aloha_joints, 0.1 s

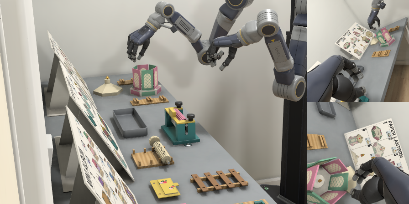R joints 58 35 -40 108 25 -89 -27, 499 -380 151, 12 -34 -93, 96 27 3, 16, tips 15 31 125, 23 62 125, 7 62 126, -9 40 66, -22 39 59. L joints 12 29 5 113 57 -110 -39, 442 131 210, 17 -30 -94, -47 81 -34, 16, tips 15 -31 125, 23 -63 126, 7 -62 125, -10 -40 66, -21 -39 59. Torso joints 567. Base. Camera 1459 1535 630, -45 -84 -30, -87 48 -4
[0.211, 0.511, 0.084, 1.980, 0.998, -1.915, -0.687, 0.17, 0.015, -0.031, 0.125, 0.023, -0.063, 0.126, 0.007, -0.062, 0.125, -0.010, -0.040, 0.066, -0.021, -0.039, 0.059, 1.010, 0.612, -0.695, 1.880, 0.436, -1.548, -0.467, 0.17, 0.015, 0.031, 0.125, 0.023, 0.062, 0.125, 0.007, 0.062, 0.126, -0.009, 0.040, 0.066, -0.022, 0.039, 0.059, 0.567, 0.000, 0.000, 0.000]

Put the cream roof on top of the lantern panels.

[0.211, 0.509, 0.084, 1.981, 0.998, -1.915, -0.689, 0.17, 0.015, -0.031, 0.125, 0.024, -0.063, 0.126, 0.007, -0.063, 0.125, -0.010, -0.040, 0.066, -0.021, -0.039, 0.059, 0.980, 0.697, -0.695, 1.681, 0.497, -1.429, -0.529, 0.17, 0.015, 0.031, 0.125, 0.023, 0.062, 0.125, 0.007, 0.062, 0.126, -0.010, 0.040, 0.066, -0.022, 0.039, 0.059, 0.568, 0.000, 0.000, 0.000]
